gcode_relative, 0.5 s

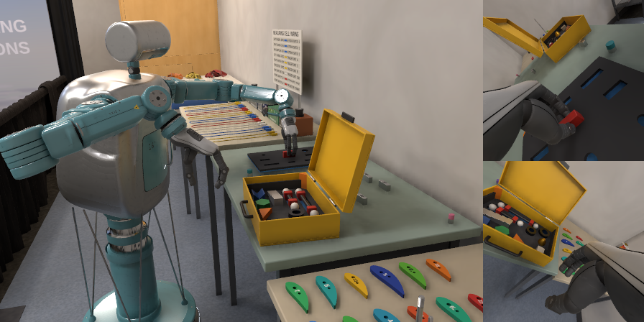R 426 -334 981, 0 0 -100, 100 0 0, 50, tips 15 14 125, 21 80 125, 4 80 125. L 569 331 843, 0 0 -100, -41 91 0, 8, tips 15 -35 124, 21 -58 125, 4 -58 125. Base. Camera 713 -1219 1347, -20 92 -33, 98 20 -5

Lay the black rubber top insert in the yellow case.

T1 G91 G1 X0.0 Y0.0 Z0.0 A0.0 B0.0 C0.0 S50.4
T2 G91 G1 X-14.8 Y-50.5 Z60.2 A0.9 B0.1 C11.1 S0.0
